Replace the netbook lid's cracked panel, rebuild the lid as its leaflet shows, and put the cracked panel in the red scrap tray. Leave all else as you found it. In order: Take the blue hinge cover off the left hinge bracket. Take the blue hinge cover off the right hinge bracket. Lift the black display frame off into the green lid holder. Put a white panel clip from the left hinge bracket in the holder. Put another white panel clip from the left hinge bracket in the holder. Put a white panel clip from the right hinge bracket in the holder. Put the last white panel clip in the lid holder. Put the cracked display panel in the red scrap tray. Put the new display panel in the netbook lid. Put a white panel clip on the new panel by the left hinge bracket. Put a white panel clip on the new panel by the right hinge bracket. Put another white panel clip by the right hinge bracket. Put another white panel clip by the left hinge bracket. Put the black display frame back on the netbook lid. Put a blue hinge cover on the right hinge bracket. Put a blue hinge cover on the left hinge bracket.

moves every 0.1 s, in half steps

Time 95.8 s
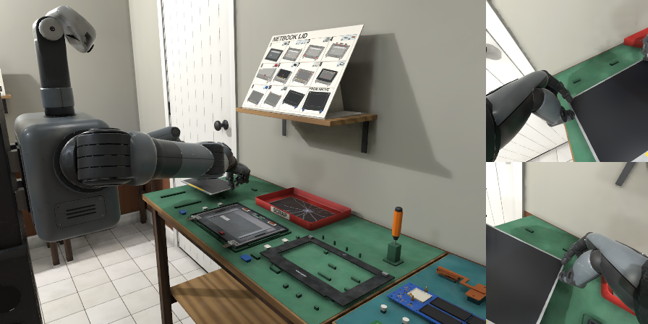C515 R493618594491594533576486563005t515531624i525562625m506544575r487540567e476561473 L454616643530594482418515445005t515469624i525438625m506456575r487460567e364579570

Lt516492498
Rt511502499
Rt512503499 Lt514494498
R483486503 L513488482
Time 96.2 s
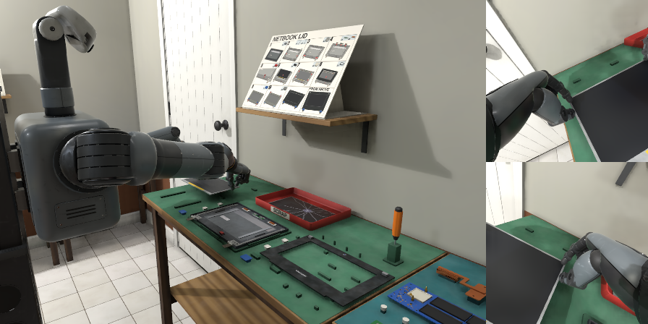C515 R493618594491594532576486564007t514529623i525562625m506544575r487540567e477561473 L454615643530594482418516445004t517467623i525438625m506456575r487460567e364579570

R487468493t513504499 L516472474
R498464469t514505499 L526468450t513496499
R510476441 L538480419i500500499
R520488421503500502500e572494424 L545492399
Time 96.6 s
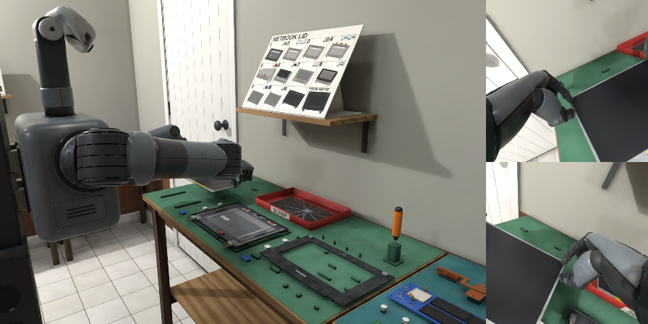C515 R497612583491594533576485563006t515530623i525562625m506544575r487540567e487559464 L458610633529594482418516445004t517468623i525438625m506456575r487460567e359579569

R521494412503502502500t515505499e566494415 L550498393
R520496411504502501500e557498410 L551498391498502496500t513497499
R516496413504502501500e547498411 L548498392497504493500
R516496413504502501500t514505500 L547498393497502493500
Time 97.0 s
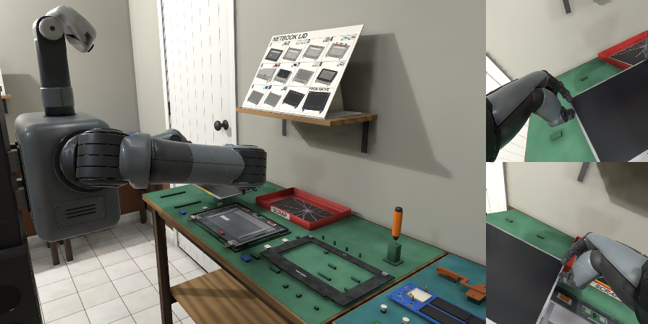C515 R505612562494594534577483562006t516530623i525562625m506544575r487540567e501557443 L467610612531594483417517447004t517468623i525438624m506456575r487460567e354583566

R517496414504502501500 L547498393499502494500t513497500i500500501
R517494414504502501500t514505500 L548498392499504494500
R519494412504502501500e517494411 L549500390
R520494414504502501500e511486412 L549498390499502494500
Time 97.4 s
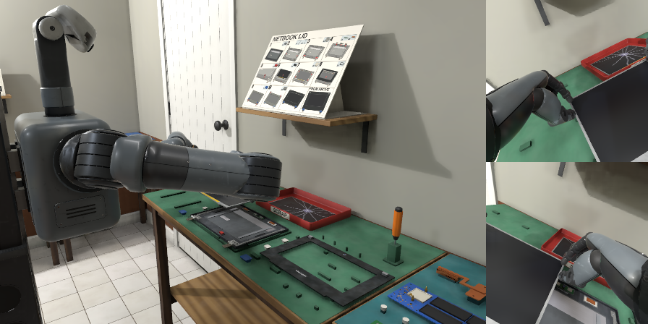C515 R512612540496593536578480560005t516532624i525562625m506544575r487540567e507557422 L476610592532593484416520449006t517469624i525438625m506456575r487460567e355588562

R520496414504502501500t514504499e504488412 L549496390499504494500
R517496414504502501500e497492412 L547496391499504494500
R517494414506502499500e491488413 L547496391499502494500
R518500417506502499500 L545502392497502493500
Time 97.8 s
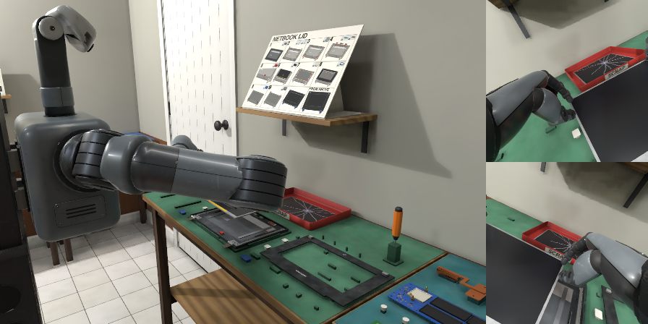C515 R520612519499593537579478558004t516532624i525562625m506544575r487540567e507553401 L485610572533593485415523452006t516470624i525438625m506456575r487460567e360595558

R517508421504502501500 L545510397497502493500
R509520447504502501500t513503498 L536522420498502496500
R498532479 L522534452498502496500
R489528502 L511530474
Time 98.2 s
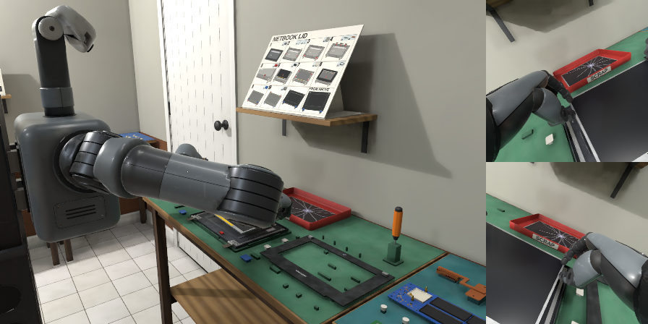C515 R524618507501593538579477556005t516531623i525562625m506544575r487540567e503554388 L490616560535593485415524453006t517470624i525438625m506456575r487460567e365601554

L507514483
Lt513495499
Rt514503500 Lt513495498
Rt512502500
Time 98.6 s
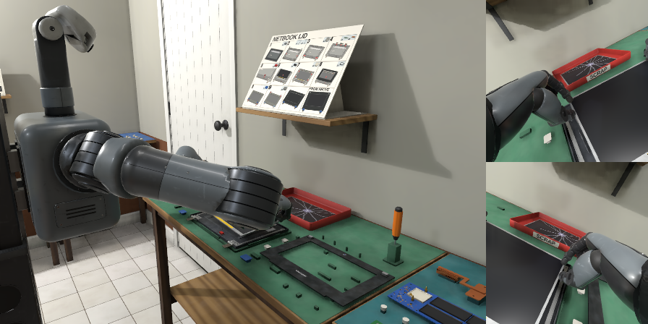C515 R524619507500593538579477556006t516530623i525562625m506544575r487540567e503555388 L490616560535593485415525454005t517469623i525438625m506456575r487460567e364601553

R487496511t504503500i500496499m500500499 L505500489
R491496506t503502500i500501500m500501500 L502500494
R494496505504500501500i500501500 L499500494
R494496505
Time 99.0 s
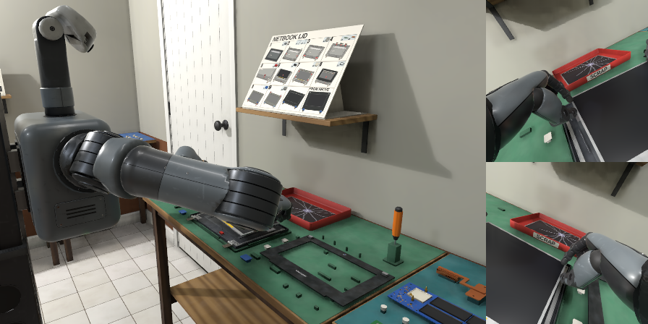C515 R523619507500592539579476556007t513530623i525562625m506544575r487540567e502555388 L489617561535592485415525453004t522468623i525438625m506456575r487460567e364601553

R494496505t507502500 Lt508497500
Rt508503500m500499500 Lt507497500
Rt509503500 Lt506498500
Rt510503500 Lt505498500
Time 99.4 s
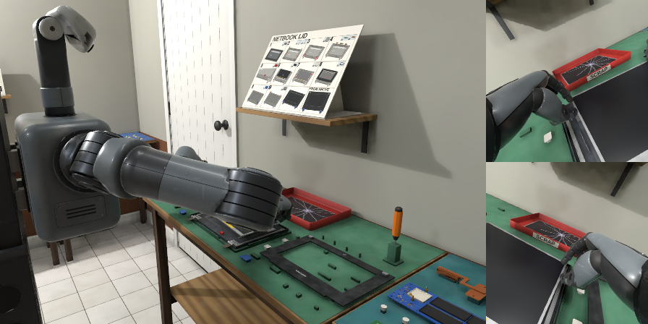C515 R524619507500592539579476556007t513530623i525562625m506544575r487540567e502555387 L489617561535592485415525453004t522467624i525438625m506456575r487460567e364601553

R493496507t511503500 Lt504499500i500500499
R490496510t511504500 L505500489t503499500
R488496513 L508500486t503499500
Rt511504500 Lt503499500
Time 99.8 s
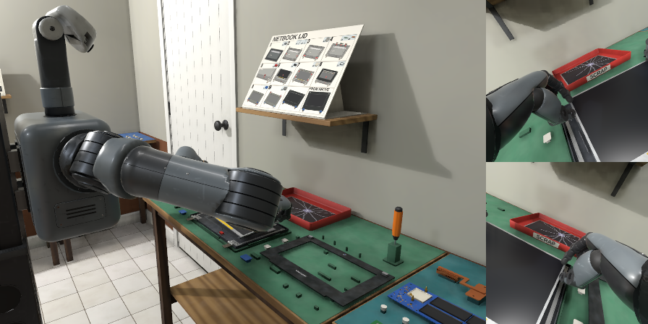C515 R523619507501592539579476556006t515530624i525562625m506543575r487540567e502556388 L490617560535592485415525453005t517468624i525438624m506456575r487460567e364602553

hold
Li500500501
Rt511503500 L504498491
Lt509499499
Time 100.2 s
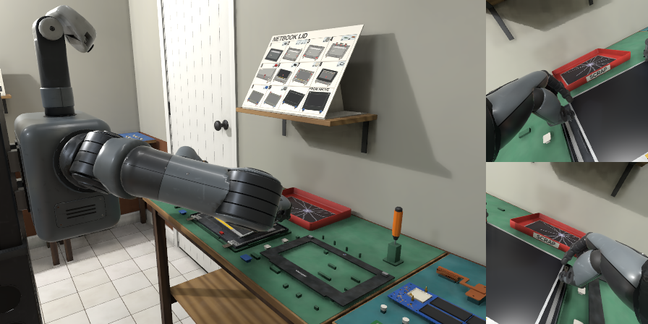C515 R523619507501592539579476556005t516531624i525562625m506543575r487540567e502556388 L490617560535592485415525453006t514469624i525438625m506456575r487460567e364602553

R490498510 L501502491
R491504513500496500500 L499512492495498496500t510498499
R488508516495496496500e508498520 L497518490497496498500
R487506518487496491500 L498518489505494504500t511496500
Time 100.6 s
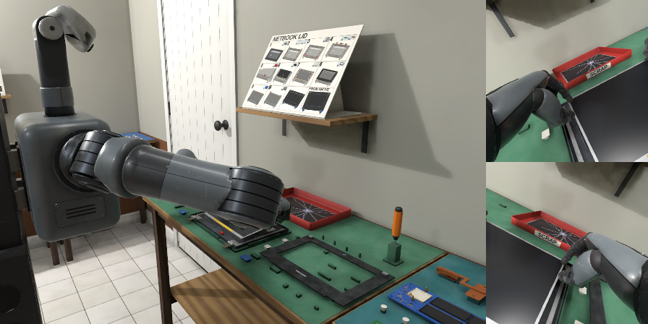C515 R523621508503594535578476558005t517531624i525562625m506543575r487540567e503555390 L489619560535592486416525452007t515471623i525438625m506456575r487460567e363602551

R486504519482498487500t510503499 L499516487510494507500
R484504518478500486500 L504514488511494508500t511496500
R486502517479502488500 L507510487510496507500t511495500
Rt510503499 L504506491
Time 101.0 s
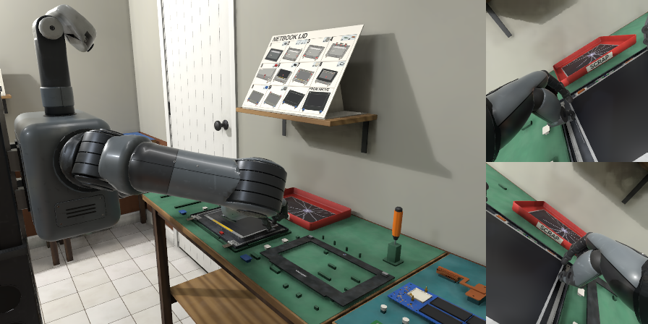C515 R523622509512597520576478562006t517531624i525562625m506543575r487540567e506554398 L488623560530595495416524451007t515471624i525438625m506456575r487460567e365604550

R487498511498500499500t510503499 L503502492t511495499
R487496511 L501500496t511495499
R489500512 L500500497498500499500t511495499e498496506
R493506510508498503500 L501500496502500501500
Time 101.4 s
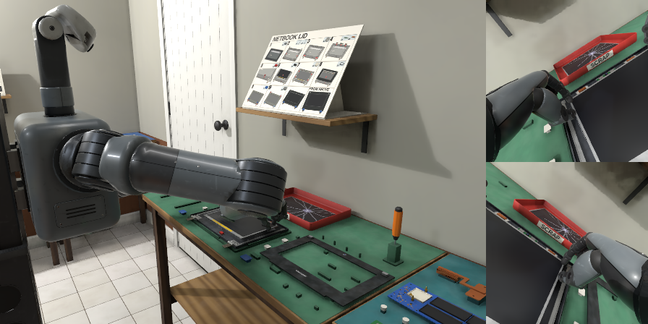C515 R523623510513597519575478562006t517530624i525562625m506543575r487540567e506554399 L487623561529596496416524452005t518469624i525438625m506456575r487460567e364603551

R492508504508498506500 L500500493503500502500
R490506497 L497500488
R490504497503500502500 L497502488
R489502502t508502500 Lt507499500
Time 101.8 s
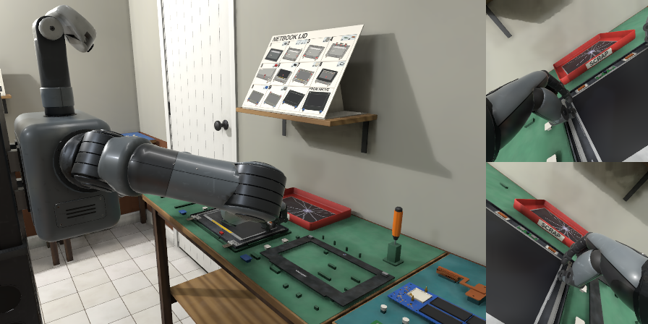C515 R522624508511597522576478561004t519532623i525562625m506543575r487540567e505555396 L486623561528596498415523452003t520467623i525438625m506456575r487460567e363603551

Rt507502500 L501498491
Rt506501500 Lt505500500
Rt505501500
R491498506 L502500494t505501500
R493498503t505500500 L501500496t504501500
R497498500t504500500 L498498499
R498498499t504499500 L497498500t503501500
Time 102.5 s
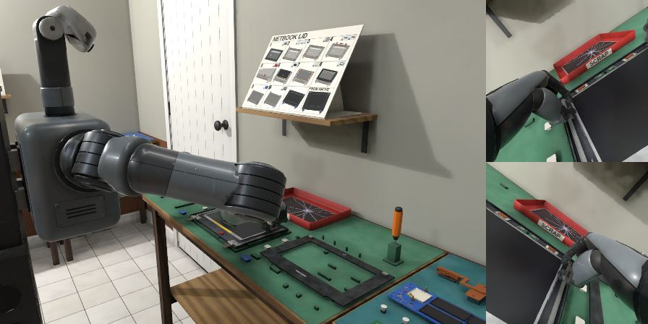C515 R522624508511597522576478562003t520533623i525562625m506543575r487540567e505555396 L486623561528596497415524452004t519467623i525438625m506456575r487460567e363603551

R500498497t502498500 L496498502t503502500
R500496497t501498501 L496498502t502502500
R500494497t500498501 L496496502t500502500
R501492498t499498501 L498492503t499501500
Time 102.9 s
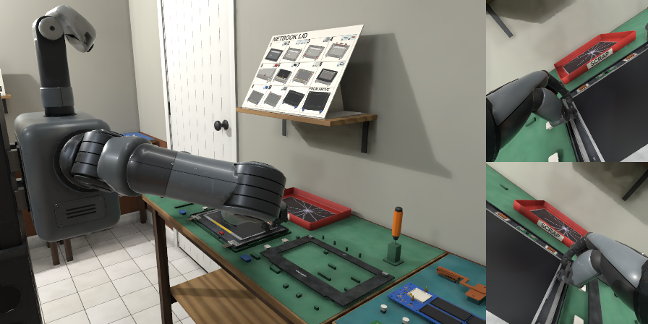C515 R522624507510597522576478562005t521531624i525562625m506543575r487540567e505555395 L485622561529596497416524452005t521469623i525438625m506456575r487460567e362602551

R502486497t497500500 L499486502t497500500
R501480498t496500499e501484498 L500480500t496500500
R500476500e503478500 L500476500
R500472500t498500500 L500472500
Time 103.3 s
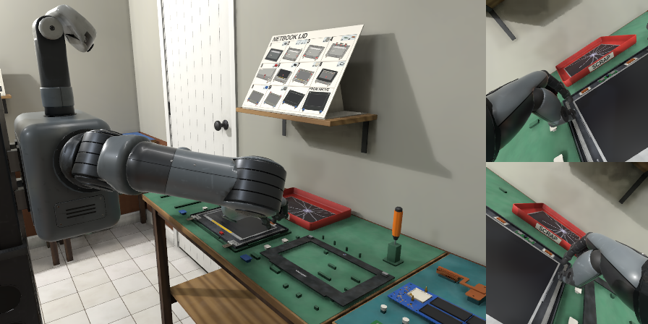C515 R523620507510597523576477561005t518531623i525562625m506543575r487540567e505552395 L485618561529596497416524452006t518470623i525438625m506456575r487460567e363601553

R500476500 L499476502
R500486500 L500484500
R500496500
hold
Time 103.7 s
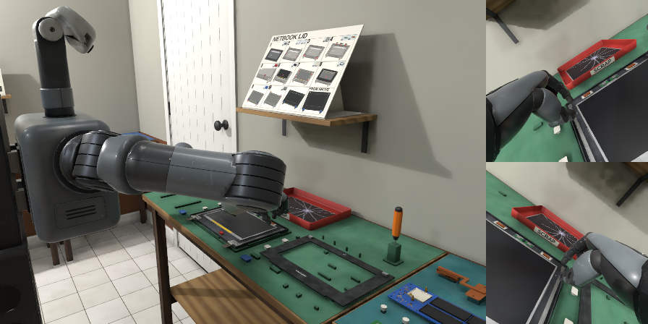C515 R523616507510597523576478561006t517531624i525562625m506543575r487540567e505550394 L485615561529596497416524452006t517470623i525438625m506456575r487460567e364601554

hold
Li500499500
Lt499507502i501490502
Lt499521503i502476503
Lt500535500i503467500
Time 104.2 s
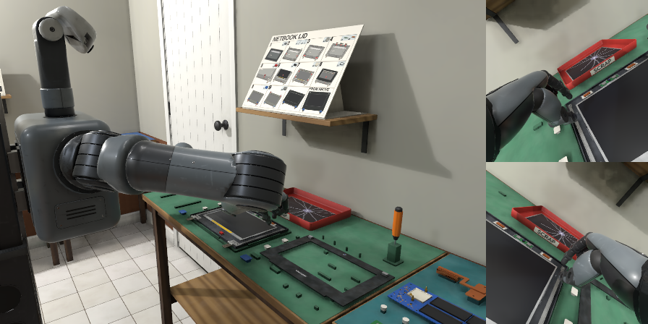C515 R523616507510597522576478561006t517531624i525562625m506543575r487540567e505550394 L485615561528596497416524452026t516482626i526422628m506456575r487460567e364601554

Lt501532498i503469497
Lt501525496i502478496
hold
hold
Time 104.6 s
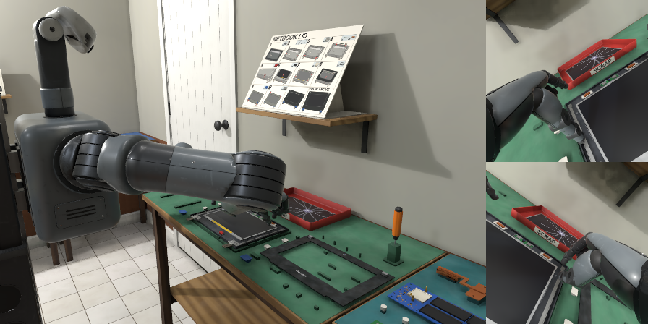C515 R523616507510597522576478561006t517531624i525562625m506543575r487540567e505550394 L485615561528596497416524452068t517511622i529396624m506456575r487460567e364601554

hold
Ri500501501
Rt500492501i501510502
Rt499478502i502523503
Rt500467501i503536500
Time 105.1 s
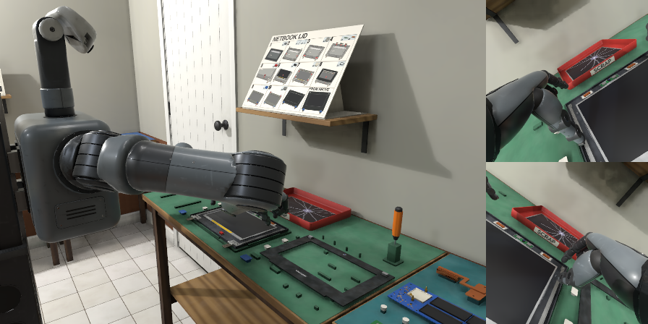C515 R523616507510597522576478561018t517524625i526572627m506543575r487540567e505550394 L485615561528596497416524452070t517513622i529396624m506456575r487460567e364601554

Rt501467498i503530498
Rt501476496i502521495
Rt500486496
hold
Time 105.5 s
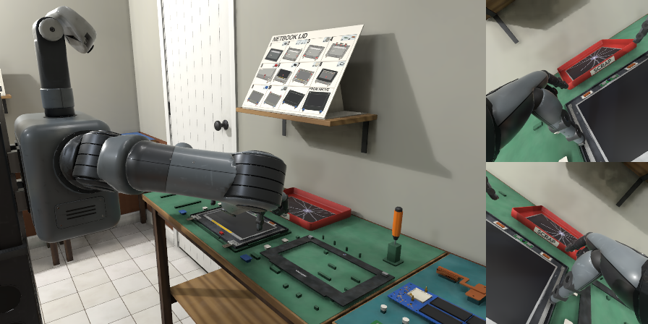C515 R523616507510597522576478561066t517490623i529601625m506543575r487540567e505550394 L485615561528596497416524452070t517513622i529396624m506456575r487460567e364601554

Rt500497499
hold
hold
R508504489497504500500t500512502i500497500 L493504513501494506500t500496502i500505501
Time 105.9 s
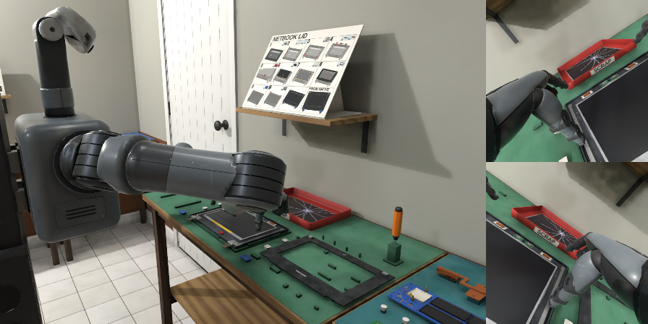C515 R523617507510597522576478561069t517487622i529601625m506543575r487540567e505550394 L485615562528596497416523451070t517513622i529396624m506456575r487460567e364601554

R518508478493510503500t500517500i499492500 L486508527502488511500t500490502i499510501
R524510470488516506500t500517497i499491500 L482512536501484516500t500489501i499510500
R530512465484520508500t500514491i499493499 L480512542502480518500t499488501i499508499
R530516465483522510500t500513486i499493494 L478514544502478521500t500492500i500507494
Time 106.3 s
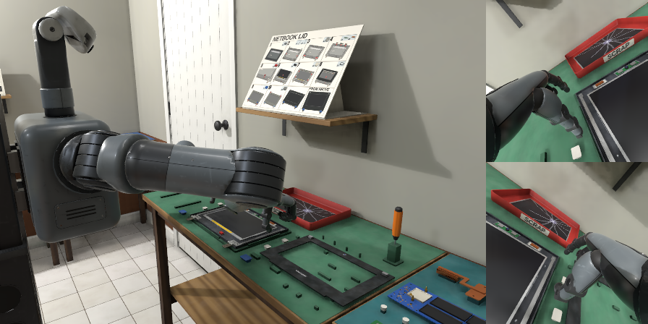C515 R529619500508599512584487552042t517508618i528590625m506543575r487540567e505548394 L480618570516599501421514440050t517499625i528409625m506456575r487460567e365600555

R528520468484522508500t500511488i499491488 L479518539502478521500i499511487
R521522478485518507500t500510492i499489484 L487522528502482518500t500498496i499512484
R513522489489512505500t500509497i499490488 L494524515501486513500t500494492i499510489
R504514498493506503500t500505499i499490494 L498516506501492508500t500488484i499510495
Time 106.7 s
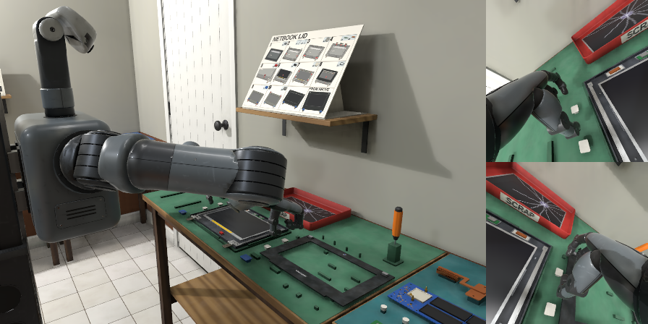C515 R532624495504600502590496543022t517521607i527576609m506543575r487540567e506548396 L477623575504600503428505431036t517493620i527424609m506456575r487460567e369599556

Rt500504500i499490499 L499504502t500489486i499510499
R498498499i500495500 Lt500491491i499505500
Rt500501500i500495500 Lt500491497i499505500
Lt500494499
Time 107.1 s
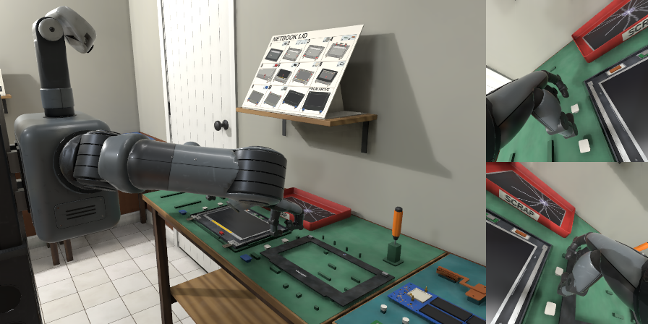C515 R532624495504600501590496543016t517524607i526568609m506543575r487540567e506549397 L477623576503600503428504431019t517480608i526432609m506456575r487460567e370599556

Rt500501500
Rt500503500 Lt500498500
R500500500t500501499i500497499m500500499 Lt500498500
R500502500500502500500t500501500i500499500m500501500e500498503 L500502500t500497500
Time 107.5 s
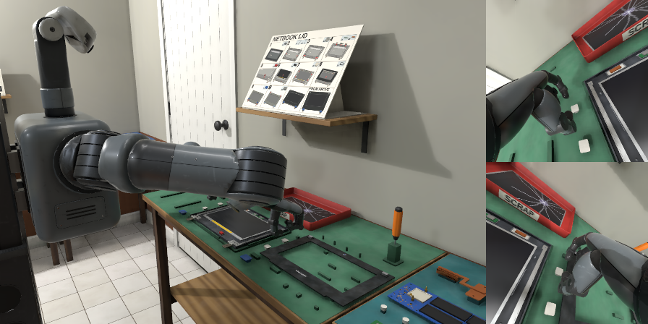C515 R532624495504600501590496542013t517525607i526565608m506544575r487540567e506549397 L477623576503600503428504431015t517476608i526434609m506456575r487460567e370599556

R500514500500508500500t500502499i500497499m500500499e501506508 L500512500t500500499i500501500
R500526500500512500500t501506499i500495498m500500497r500500497e502514514 L500524500t501497499i500504498m500500498r500500498
R499528502500508500500t500500501i500501500m500500501r500501500e502514511 L500528500t500498500i500499500m500499500r500501500
R499522502i500503501m500500501r500500501 L500522500i500499500m500499500r500500501
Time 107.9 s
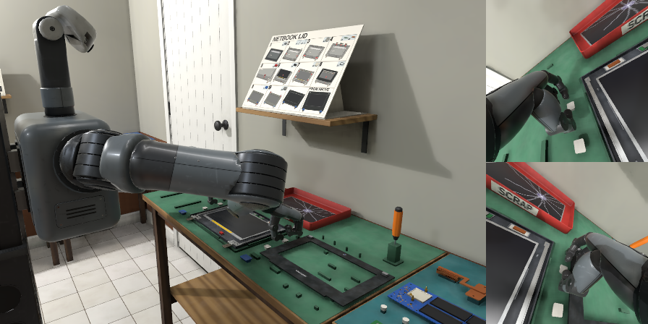C515 R532629495504600501593496537009t518528607i525563608m506544574r487540565e506551399 L477628576503600503428504431012t518474607i526435608m506456574r487460566e369600555

R498512499t499497501r500500502 L500512500m500500501r500500501
hold
hold
R500500500
Rt500503500i500498500 L500500500t500498500i500502500
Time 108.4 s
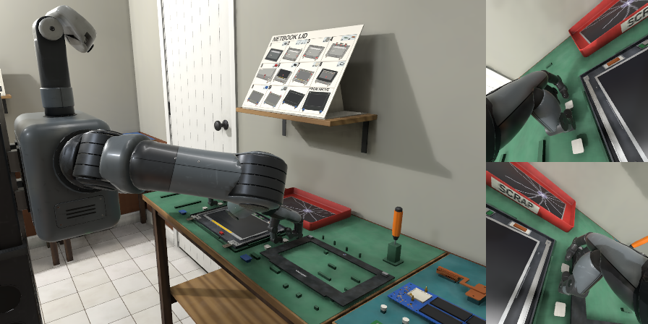C515 R532630495504600501593496537012t517526608i526566609m506544575r487540567e506551399 L477629576503600503428504431012t517473607i526434609m506456575r487460567e369600555

R502502501t500505500i499495500 Lt500495500i500505500
L500502500
Ri499495500 Li500505500
Ri499495500 Li500505500
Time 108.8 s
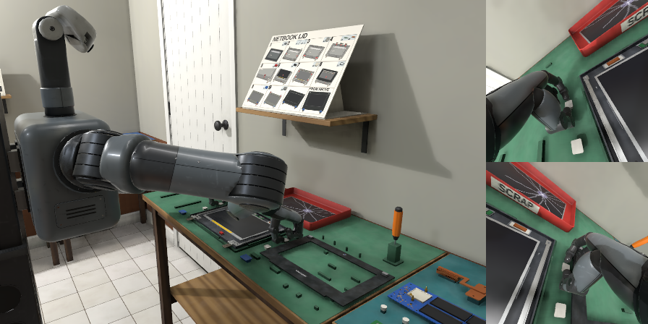C515 R532630495504600501593496537005t517531608i525561609m506544575r487540567e506552400 L477629576503600503428504431004t517469608i525440609m506456575r487460567e369600555

Rt500501500 Lt500499500i500505500
Rt500502500i500495500 Lt500499500i500505500
Rt500499500i500499500 Lt500500499i500502499
Rt501503498i500496498m500500499r500500499 Lt501498498i500502498m500500498r500500498
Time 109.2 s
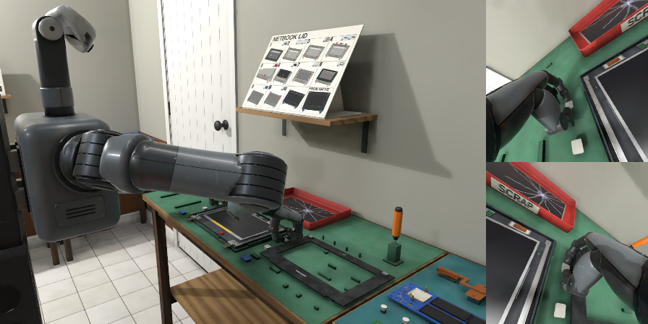C515 R532630495504600501593496537003t517531608i525558609m506544575r487540567e506552400 L477629576503600503428504431003t517469608i525443609m506456575r487460567e369600555

Ri500496497m500500497r500500497 L500500500t501495498i500505497m500500497r500500497
R498496499t501506498i500495497 L500496500
R498486499i500494497m500500497r500500497 L500484500m500500497r500500497
R498474503t501507497m500500497r500500497 L502472497t500494498i499506498m500500497
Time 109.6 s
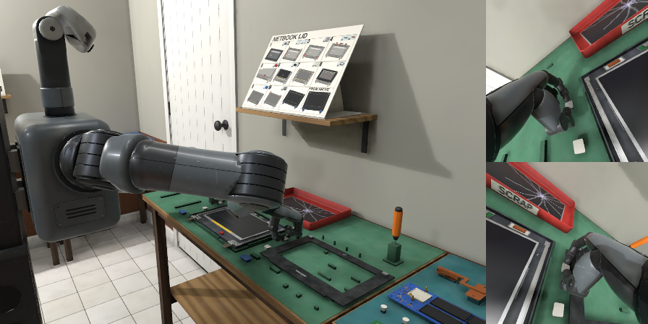C515 R532628495504600501593496537003t517531608i525557609m506544571r487540563e506551399 L477627576503600503428504431003t518469608i525443609m506456571r487460563e369600555

R490470517500498500500t501508497i500493497m500500497 L513468482t501493497i500506497m500500497r500499498
R480472535500494500500i499492496m500500497r500501498 L526474467t501492497i500507496m500500497r500499498
R473484547500494500500t501509497m500500497r500501498 L537486455e541500498
R471496551500496500500t501510496i499491495r500501498 L541496450t501491497i499508496m500500498r500499498
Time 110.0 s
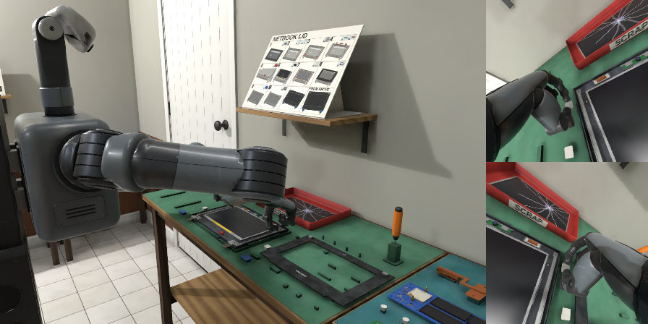C515 R528624503504600501592496540003t517531608i525557609m506544567r487541561e507550404 L484622568503600503428504431003t517469608i525443609m506456568r487459561e375600555

R475504541 L531504461t501490496i499509495
R483508527500498500500t502511495i499489494m500501498r500501498e502506528 L520508475
R493506513 L509506487t501489495i499510494m500500498r500500498
R498502503t502513494i499488493r500501498
